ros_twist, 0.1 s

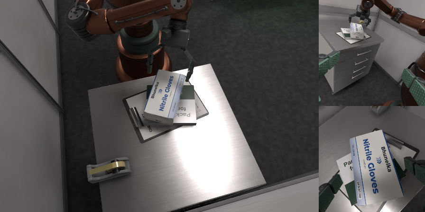R 541 -550 150, 16 -60 -79, -97 -26 0, 138. L 438 64 279, -8 -94 -33, -100 7 4, 138. Camera 767 -987 839, -24 40 -88, 86 51 -1

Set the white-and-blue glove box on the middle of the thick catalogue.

right_twist: {linear: {x: 0.003, y: -0.002, z: -0.015}, angular: {x: 0.08, y: -0.02, z: -0.02}}
right_gripper: {position: 0.138}
left_twist: {linear: {x: 0.000, y: 0.000, z: 0.000}, angular: {x: 0.00, y: 0.00, z: 0.00}}
left_gripper: {position: 0.138}
